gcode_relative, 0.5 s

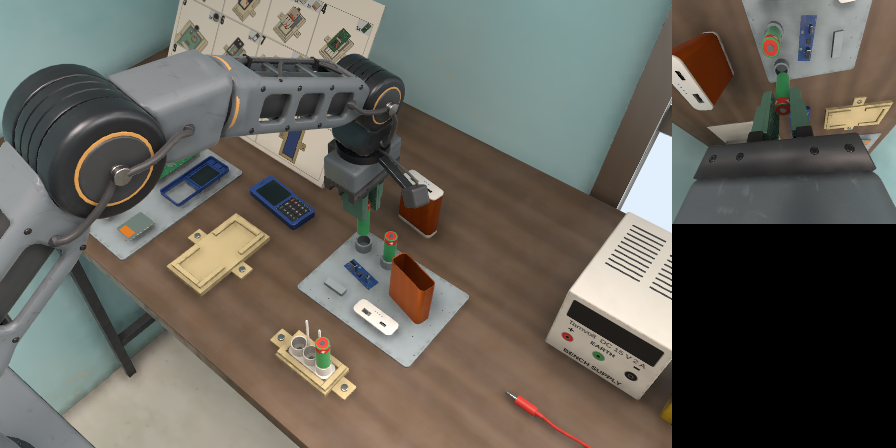R 623 -92 103, 0 0 -100, -100 7 0, 17. Camera 134 -426 732, 52 40 -75, 61 -80 -1

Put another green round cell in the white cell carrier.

G91 G1 X-73.9 Y-25.8 Z57.3 A0.0 B0.0 C0.0 S11.1
